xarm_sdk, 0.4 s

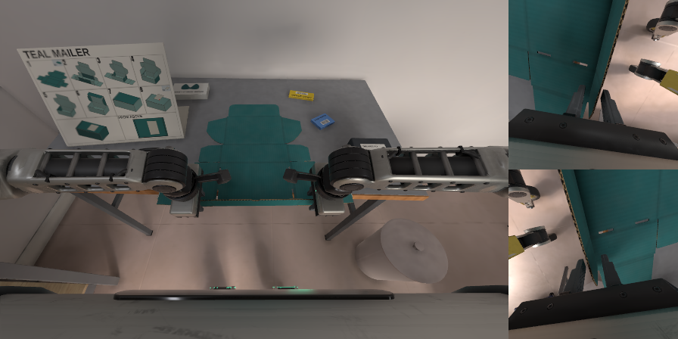R 321 -158 59, 18 0 -98, 98 1 18, 30. L 319 146 58, 18 1 -98, -98 0 -18, 30. Base. Head 0 56. Camera 111 0 520, 56 0 -83, 0 -100 0
right.set_servo_cartesian([321.1, -158.2, 59.1, 169.7, 0.1, 90.6])
right.set_gripper_position(232)
left.set_servo_cartesian([319.0, 146.2, 57.8, -169.8, 0.5, -89.7])
left.set_gripper_position(232)
base.move(0.0, 0.0, 0.0)
head.move(-0.1, 56.1)

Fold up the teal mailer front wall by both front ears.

right.set_servo_cartesian([320.6, -157.2, 58.7, 168.5, -0.4, 90.6])
right.set_gripper_position(192)
left.set_servo_cartesian([317.9, 147.3, 56.7, -168.8, 0.0, -89.2])
left.set_gripper_position(179)
